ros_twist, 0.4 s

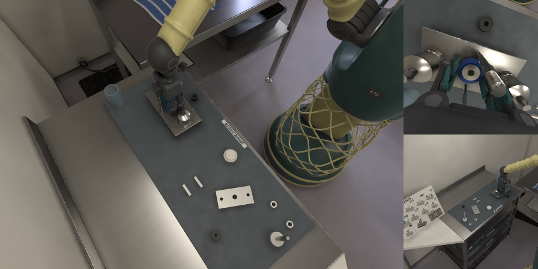R 713 -525 58, 0 0 -100, 25 97 0, 52. Camera 995 -165 755, -34 -26 -90, -64 76 2

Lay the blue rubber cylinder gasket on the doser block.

twist: {linear: {x: 0.001, y: 0.001, z: -0.005}, angular: {x: 0.00, y: 0.00, z: 0.00}}
gripper: {position: 0.049}
